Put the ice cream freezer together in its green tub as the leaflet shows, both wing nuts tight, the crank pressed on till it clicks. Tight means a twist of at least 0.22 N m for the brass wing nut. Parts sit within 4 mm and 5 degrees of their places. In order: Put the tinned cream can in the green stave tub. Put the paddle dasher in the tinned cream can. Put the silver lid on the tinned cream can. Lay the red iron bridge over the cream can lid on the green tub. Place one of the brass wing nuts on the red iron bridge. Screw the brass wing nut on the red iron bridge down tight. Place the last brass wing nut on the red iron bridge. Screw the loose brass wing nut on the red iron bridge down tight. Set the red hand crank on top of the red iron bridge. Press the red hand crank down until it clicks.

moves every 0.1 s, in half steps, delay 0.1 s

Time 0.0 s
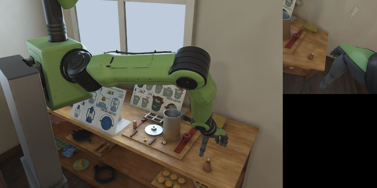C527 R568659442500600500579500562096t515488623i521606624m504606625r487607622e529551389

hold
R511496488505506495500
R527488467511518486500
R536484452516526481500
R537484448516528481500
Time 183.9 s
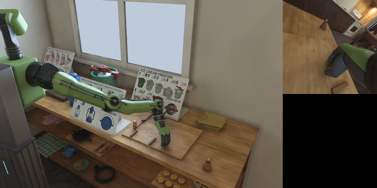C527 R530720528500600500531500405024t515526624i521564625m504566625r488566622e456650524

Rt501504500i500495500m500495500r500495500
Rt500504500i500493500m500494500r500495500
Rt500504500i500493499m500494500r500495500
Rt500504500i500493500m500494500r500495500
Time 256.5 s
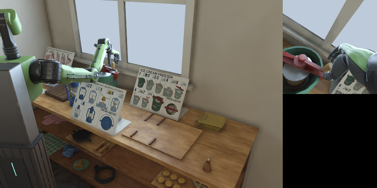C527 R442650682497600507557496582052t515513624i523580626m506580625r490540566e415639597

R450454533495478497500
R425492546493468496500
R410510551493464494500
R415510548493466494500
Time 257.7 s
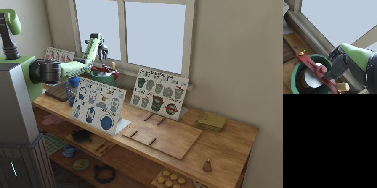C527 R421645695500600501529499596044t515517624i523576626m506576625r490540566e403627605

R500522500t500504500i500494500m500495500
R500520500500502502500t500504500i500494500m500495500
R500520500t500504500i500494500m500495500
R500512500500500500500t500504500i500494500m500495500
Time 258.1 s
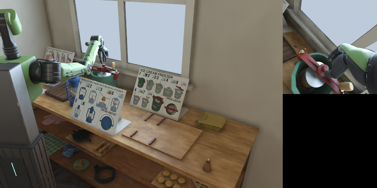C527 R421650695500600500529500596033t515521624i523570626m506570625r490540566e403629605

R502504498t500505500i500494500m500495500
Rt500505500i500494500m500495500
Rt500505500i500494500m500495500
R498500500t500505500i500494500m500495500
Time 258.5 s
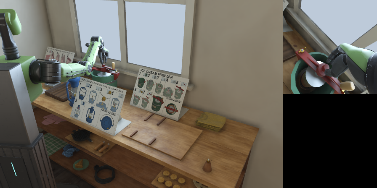C527 R421651694500600500529500596021t515527625i523562626m506564625r490540566e403630604

Rt500505500i500493500m500495500
Rt500505500i500493500m500495500
Rt500505500i500493500m500495500
Rt500505500i500495499m500495500
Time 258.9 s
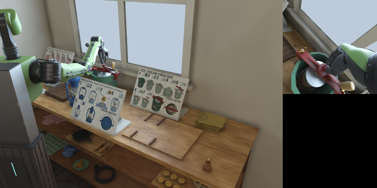C527 R421651694500600500529500596009t515532625i524555626m506558625r490540566e403630604

Rt500505500m500495500
Rt500505500m500495500
Rt500505500
Rt500506500
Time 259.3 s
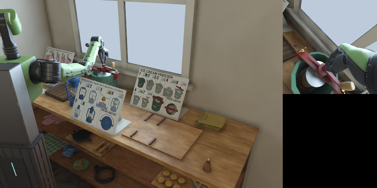C527 R421651694500600500529500596000t515538625i524550625m506552626r490540566e403630604

Rt500507498i499497499m500497498
Rt502518493i498491497m500491496r500500498
Rt503528486i496485494m499486492r500500497
Rt504532482i495483492m498484491
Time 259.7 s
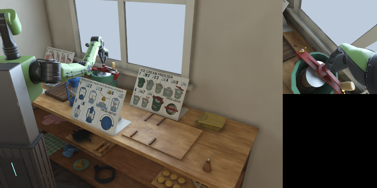C527 R421651694500600500529500596000t515543624i524550625m507549625r490540565e403630604

Rt503526487i495487494m498488493r500500497
Rt504528485i494487493m499487492r500500497
Rt504528485i495485493
Rt503523489i498486494m499490494r500500497
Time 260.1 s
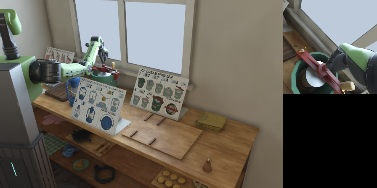C527 R421651694500600500529500596000t515546623i523550625m506547624r490540561e403630604

Rt503522488i495488494
Rt502518490i495490495m500493495r500501498
Rt504523487i495487493m501491494
Rt504525485i494485493m500489493r500501499
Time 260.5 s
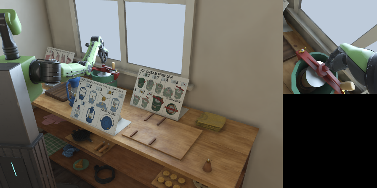C527 R421651694500600500529500596000t516549622i525549625m505546623r490541558e403630604

R500504500t503522488i495485493m499490494r500501498
R500510500t504525485i497480491m499489493
R500514500t503521488i495484492m499491494r500501499
R500514500t503522488
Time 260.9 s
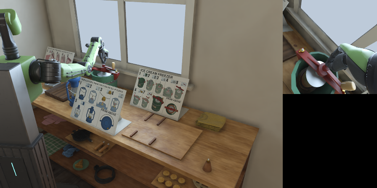C527 R421652694500600500529500596000t516550621i523551626m505545623r490542556e403631604

R500516500m499491494
R498518500i493490495
R498524498t502520488i494490495
R500530498
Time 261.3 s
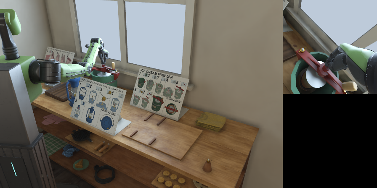C527 R420653695500600502529498596000t516551621i523549625m506545622r490543556e403632604

R504532499496500501500t503523486i496484492m499489494
Rt503523486i494487494
Ri494489495
R502530498i495488494r500501499
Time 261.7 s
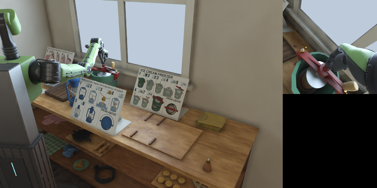C527 R420653695500600502530498596000t516552621i523547624m505544622r490543556e403632604

Ri496487493
hold
Ri495488494
R507528497i497486493m500494496
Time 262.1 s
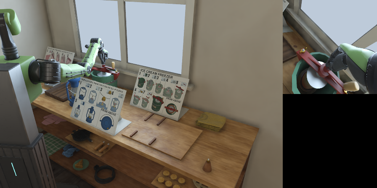C527 R420653695500600502529498596000t514552620i522547624m505541620r490544555e403632604

R507508495t505522487
R505482497i496488494
R504454499i497487493
R502434498500498500500
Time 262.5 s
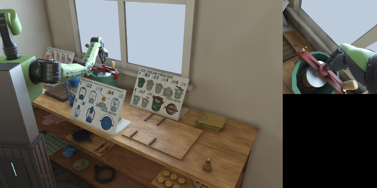C527 R421651695500600500529500596000t514553620i523547624m505541620r490544555e403631604

R498452498
R498480500t505520488
hold
hold
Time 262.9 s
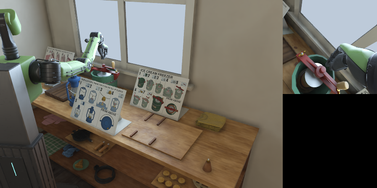C527 R421643694500600500529500596000t514554620i522547624m505541620r490544555e403625606

R491480484
R482458466t503507496i500498499m501504502r500499502
R480448457t501472508i504526506m502534510r500499505
R482450458500498500500t498441505i504549503m501560507r500496507
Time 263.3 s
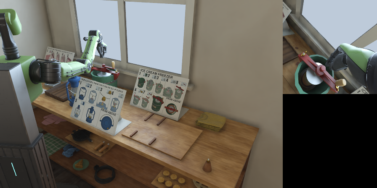C527 R419637690500600500529500596000t515554620i523548624m505542620r490543556e403627605

R482450460t498442505i502548501r500499506
R481450461498498500500t499450498i498532497r500499505
R480448459i497519496m500516497r500500504
R483452462498498500500
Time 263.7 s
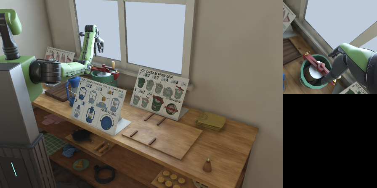C527 R415627682500600501527499596089t514494625i525596627m506600627r490541564e402628605

R489470475
hold
hold
hold
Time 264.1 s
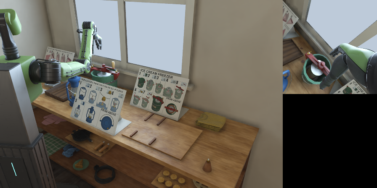C527 R413622677500600500526500596096t515488623i524604625m506607626r490540566e402627606

hold
hold
hold
hold
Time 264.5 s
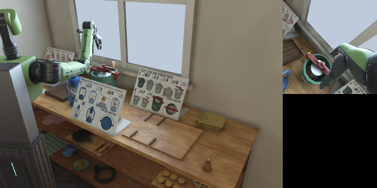C527 R413622677500600500526500596096t515488623i524604625m506607626r490540566e402627606

hold
hold
hold
hold
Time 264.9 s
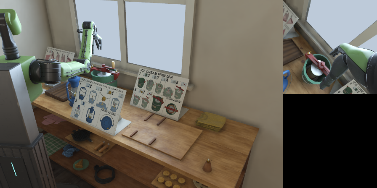C527 R413622677500600500526500596096t515488623i524604625m506607626r490540566e402627606

hold
hold
hold
hold
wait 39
done
